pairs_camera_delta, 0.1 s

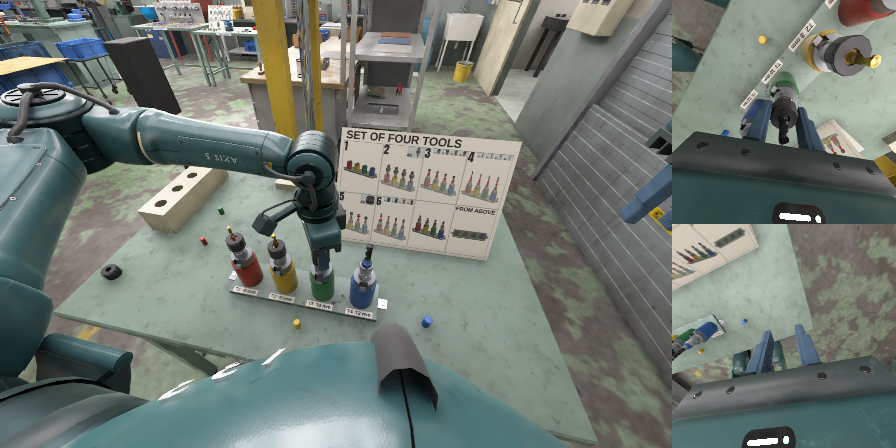R 391 -11 290, 0 70 72, 95 23 -23, 31. L -30 62 460, 0 69 72, -31 -68 66, 33. Base. Head 12 46. Camera 1304, 0 -70 -72

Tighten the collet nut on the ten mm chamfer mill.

R: position x=+0 y=+0 z=+0 | L: position x=+0 y=+0 z=+0 rotation rx=-0.5 ry=+18.4 rz=+19.7 grip=-9 | base forward=+0 left=+0 turn_left=+0.0 | head pan=-0.1 tilt=-0.1
